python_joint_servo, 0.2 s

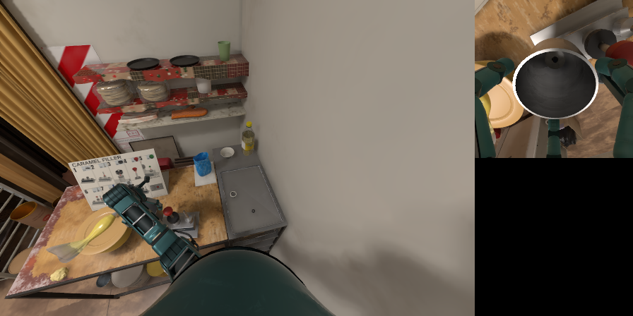R joints -54 31 87 -9 -78 -168, 403 412 1058, 1 0 -100, -76 -65 -1, 114, tips 0 -64 153, 57 33 152, -57 33 152. Torso joints 840. Base. Head 0 48. Camera 109 0 1733, 67 0 -74, 0 -100 0
arm.servo_j([-0.939, 0.537, 1.515, -0.155, -1.363, -2.929])
arm.gripper.move(0.114)
arm.move_thumb(0.000, -0.064, 0.153)
arm.move_index(0.057, 0.033, 0.152)
arm.move_middle(-0.057, 0.033, 0.152)
torso.move(0.840)
base.move(0.000, 0.000, 0.000)
head.move(0.003, 0.838)

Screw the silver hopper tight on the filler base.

arm.servo_j([-0.963, 0.548, 1.496, -0.268, -1.393, -2.765])
arm.gripper.move(0.092)
arm.move_thumb(0.000, -0.057, 0.153)
arm.move_index(0.051, 0.029, 0.152)
arm.move_middle(-0.050, 0.029, 0.152)
